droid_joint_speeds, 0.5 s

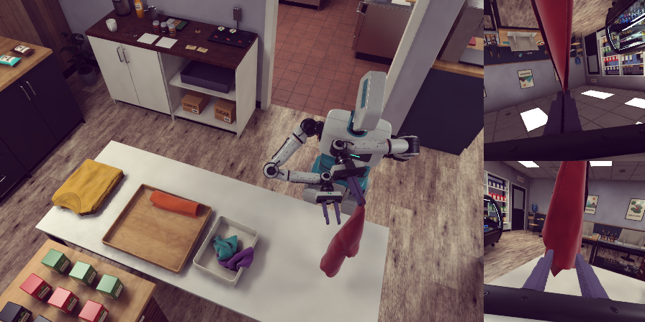R joints 55 29 -103 130 139 83 -89, 454 12 231, 93 36 -4, 36 -93 0, 45. L joints 140 -4 -108 75 59 -100 -87, 593 60 642, 85 52 -9, -52 86 0, 2. Torso joints 404. Base. Camera 1398 -112 1721, -59 -23 -77, -36 93 -1

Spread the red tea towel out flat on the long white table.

[0.00, 0.00, 0.00, 0.00, 0.00, 0.00, 0.00, 0.65, 0.00, 0.00, 0.00, 0.00, 0.00, 0.00, 0.00, 0.99, 0.000, 0.000, 0.000, 0.000]
